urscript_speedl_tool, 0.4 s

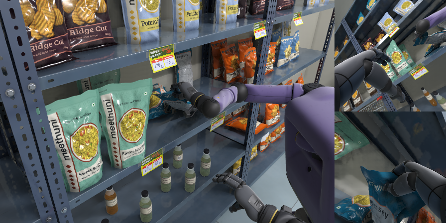R 27 458 1048, -53 48 70, -29 -87 39, 0, tips 19 35 105, 26 46 109, 7 46 109. L 166 574 576, -64 53 56, 42 85 -33, 83, tips 17 11 104, 26 -92 107, 7 -92 107. Camera 1547, 0 46 89, 100 1 0

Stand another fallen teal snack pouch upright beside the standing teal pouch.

speedl(in_tool([-0.110, 0.148, -0.012, -0.04, 0.00, -0.01]), a=5) # right
rq_move(255) # right
set_thumb([0.000, 0.000, 0.000]) # right
set_index([0.000, 0.000, 0.000]) # right
set_middle([0.000, 0.000, 0.000]) # right
speedl(in_tool([0.001, -0.001, 0.000, 0.00, 0.00, 0.00]), a=5) # left
rq_move(0) # left
set_thumb([0.000, 0.000, 0.000]) # left
set_index([0.000, 0.000, 0.000]) # left
set_middle([0.000, 0.000, 0.000]) # left
